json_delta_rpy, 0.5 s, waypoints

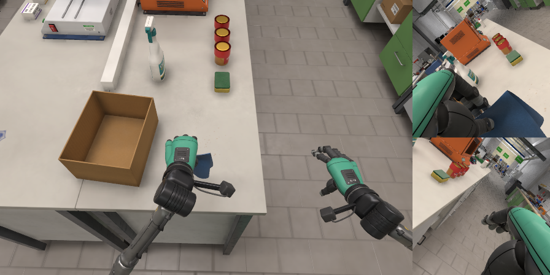R 468 -197 152, 41 6 -91, 90 13 41, 96, tips 15 -12 123, 21 106 124, 4 106 125, -12 107 122, -28 104 102. L 480 175 215, 38 0 -92, -92 1 -38, 4, tips 16 -32 126, 22 -52 126, 4 -51 125, -13 -49 122, -28 -49 110. Camera 142 138 832, 54 -1 -84, 2 -100 2

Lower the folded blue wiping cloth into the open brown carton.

{"right": {"position": {"x": 0.2, "y": -0.1, "z": -0.1}, "thumb": {"thumb_x": 0.1, "thumb_y": 0.3, "thumb_z": -0.2}, "index": {"index_x": 0.2, "index_y": -0.7, "index_z": 0.6}, "middle": {"middle_x": 0.0, "middle_y": 0.2, "middle_z": 0.0}, "ring": {"ring_x": 0.1, "ring_y": -0.6, "ring_z": -0.1}, "little": {"little_x": -0.3, "little_y": 0.5, "little_z": 0.0}}, "left": {"position": {"x": 16.7, "y": 24.9, "z": 65.5}, "rotation": {"roll": 0.0, "pitch": 3.6, "yaw": -0.4}, "grip": 0.00, "thumb": {"thumb_x": 0.7, "thumb_y": -18.5, "thumb_z": -5.7}, "index": {"index_x": -1.7, "index_y": 9.2, "index_z": -3.8}, "middle": {"middle_x": 0.3, "middle_y": 2.5, "middle_z": -1.0}, "ring": {"ring_x": 0.5, "ring_y": 1.2, "ring_z": -1.0}, "little": {"little_x": 0.1, "little_y": -0.4, "little_z": 0.0}}}
